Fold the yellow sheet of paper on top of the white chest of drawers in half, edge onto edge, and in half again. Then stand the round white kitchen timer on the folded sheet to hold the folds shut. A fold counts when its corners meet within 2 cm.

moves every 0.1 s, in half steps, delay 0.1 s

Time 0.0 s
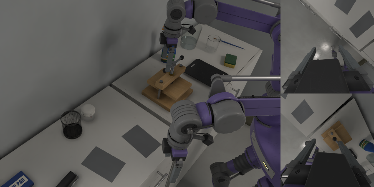C544 R540672471500600500491500600080e642618465 L537687358500600500491500600080e640623371

hold
R487510483500494504500
R468526458499484512500
R452538437497476518500
R442542423495470522500
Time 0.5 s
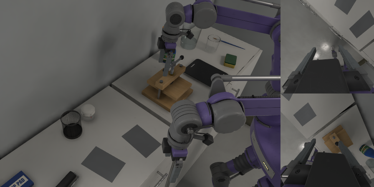C544 R535676465494600499484500599080e642618464 L537687358500600500491500600080e640623371

R435546414493466524500
R431548408491462527500
R426552404487460527500
R424554400485460527500
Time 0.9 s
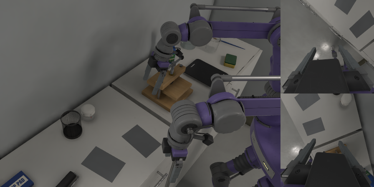C544 R521686446477597490458500591080e639620462 L537687358500600500491500600080e640623371

R422556400483460525500
R422558398481460523500
R422560400481462523500
R426562402481464521500
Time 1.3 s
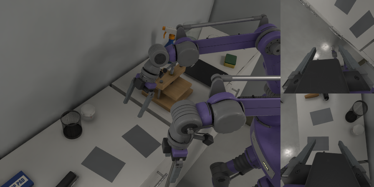C544 R504699424467589469433500574080e628626458 L537687358500600500491500600080e640623371

R431562408481468517500
R435560416483472513500
R444560423485476511500
R452560431488482507500
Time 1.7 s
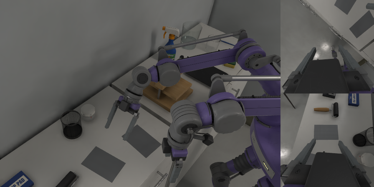C544 R489712404466580451417500556080e613640454 L537687358500600500491500600080e640623371

R461562442492490504500
R467562452496496502500
R476560461
R482556471
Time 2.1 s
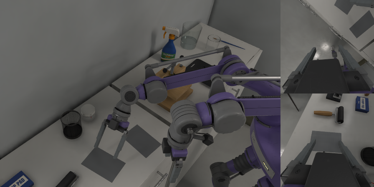C544 R481726391468577445414500551080e602657449 L537687358500600500491500600080e640623371

R489540483
R496518492
hold
hold
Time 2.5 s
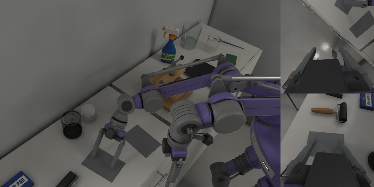C544 R479733388468577445414500551080e599665447 L537687358500600500491500600080e640623371

hold
R500502500
R500506502500498500500
R502510502
R502512502
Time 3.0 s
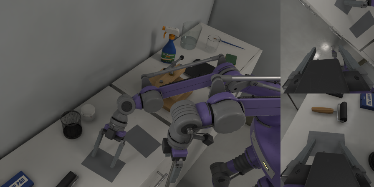C544 R479734388468577444413500550080e599665447 L537687358500600500491500600080e640623371

R502512500500498500500
R500510500
R500510500
R500512500
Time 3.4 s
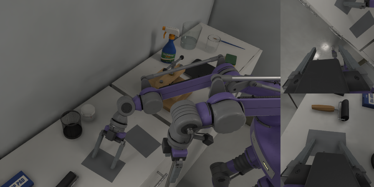C544 R480736388468577444413500549080e598666447 L537687358500600500491500600080e640623371

R500512500
R500500500
hold
hold
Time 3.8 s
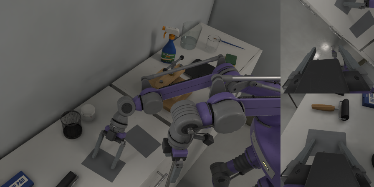C544 R480736388468576444413500549080e598666447 L537687358500600500491500600080e640623371

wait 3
R500504500
R500506500500500500490
R500506500500500500490
R498506500500500500490
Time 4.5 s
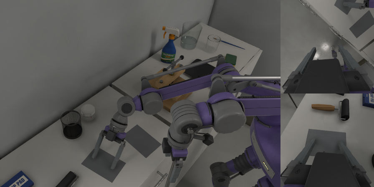C544 R480736388468576444413500549080e598666447 L537687358500600500491500600080e640623371

hold
R500506500500500500490
R500506500500500500490
R498506500502500500490
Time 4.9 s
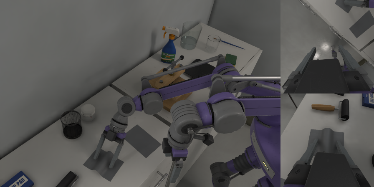C544 R480736388468576443413500549061e598665447 L537687358500600500491500600080e640623371

hold
R498506500502500500497
hold
hold
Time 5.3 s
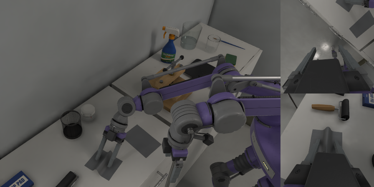C544 R480736388468576444413500549048e598665447 L537687358500600500491500600080e640623371

hold
R498488500500500500490
R498470500500500500490
R500464500500500500490
R502468500500500500490
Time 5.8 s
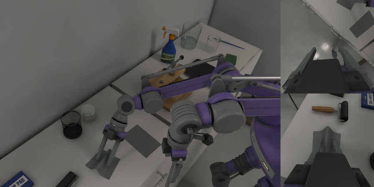C544 R480733388468576444413500549038e599665447 L537687358500600500491500600080e640623371

R500476500500500500490
R498482500500500500490
R500488500500500500490
R500492500500500500491
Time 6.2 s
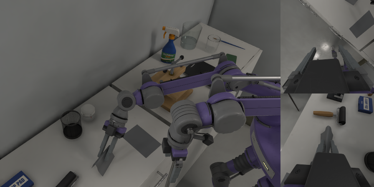C544 R480728388468576444413500549018e600663447 L537687358500600500491500600080e640623371

R500496500500500500491
R500498500500500500495
hold
hold
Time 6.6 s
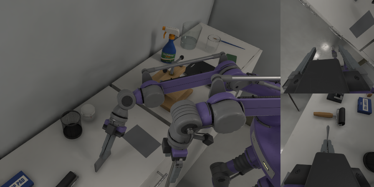C544 R480727388468576444413500549002e600663447 L537687358500600500491500600080e640623371

R500492508511492519500
R503484516520484539500
R505484520523482545500
R501492520521482547500
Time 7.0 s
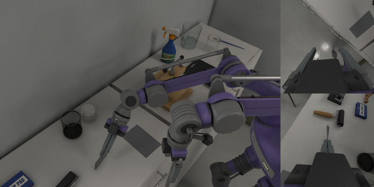C544 R480725390461575447411484543002e603655448 L537687358500600500491500600080e640623371

R497502522521480551500
R497508522521480555500
R499516522517480553500
R503522518513482547500
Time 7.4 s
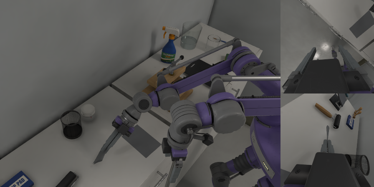C544 R480725395441564451420445525002e609646449 L537687358500600500491500600080e640623371

R509526510508490530500
R514528501505496510534
R512518497
R504506500500500500500
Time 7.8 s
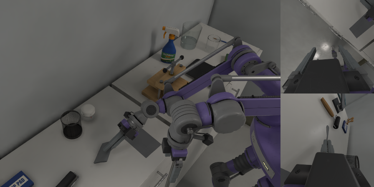C544 R482730397431552449433427515004e609645450 L537687358500600500491500600080e640623371

hold
hold
hold
R502500498500500498514
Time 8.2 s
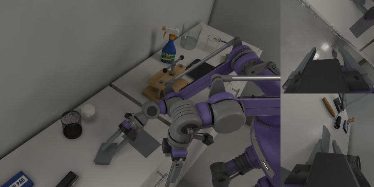C544 R482731397431552449434427515036e609646450 L537687358500600500491500600080e640623371

R510498497497500484500
R522496495492500468527
R528494494490500459500
R530494492489500455510
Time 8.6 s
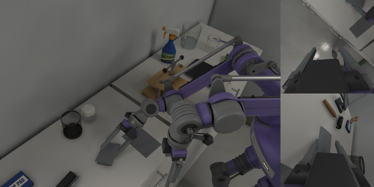C544 R484730396438558448425436517062e610644450 L537687358500600500491500600080e640623371

R526490495489504453500
R522486497489510451505
R518482497491520454500
R514482497494528460500
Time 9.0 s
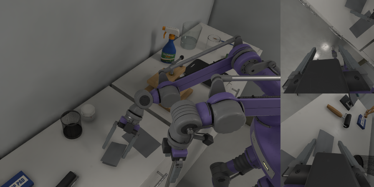C544 R490728395460573444408468524077e609645451 L537687358500600500491500600080e640623371

R514486497496536470500
R512490499499544478500
R512492499501550480500
R510494499501554482500
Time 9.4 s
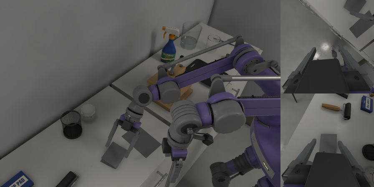C544 R493725395464580452413491549077e611643450 L537687358500600500491500600080e640623371

R508496500503556484500
R508498498503556486500
R506498500503558488500
R504500502505558488500
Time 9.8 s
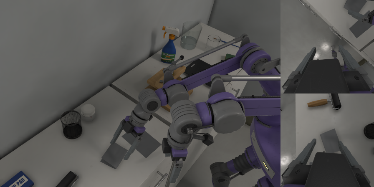C544 R495724395458586470440499580077e615640446 L537687358500600500491500600080e640623371

R502506500505560488500
R502512500503562486500
R502516502501560486500
R502516502501558488500
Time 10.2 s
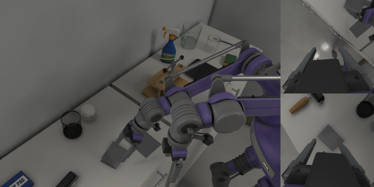C544 R496725395458591492481500598077e614643441 L537687358500600500491500600080e640623371

R502516502499550490500
R502512500500540492500
R500506502500522494500
R500502500
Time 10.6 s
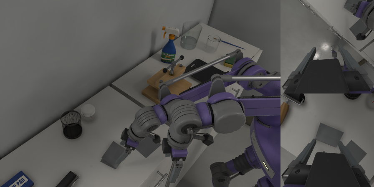C544 R496728395465594506518500598077e610651436 L537687358500600500491500600080e640623371

hold
R500500500500500500500
R500502500500504500500
R494514502500520500500
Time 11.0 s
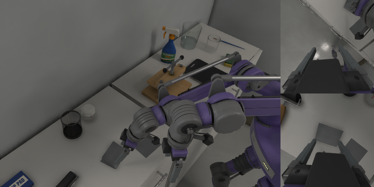C544 R496728395467594507521500598077e609652435 L537687358500600500491500600080e640623371

R490526505500536500500
R488530507500534500500
R490526505500522500500
R494522504500510500500
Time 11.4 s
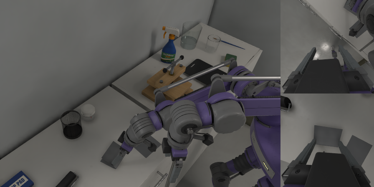C544 R495733396469594514541500591077e606658433 L537687358500600500491500600080e640623371

R496518502
R498514502
R500510500500500500490
R500506500500500500490
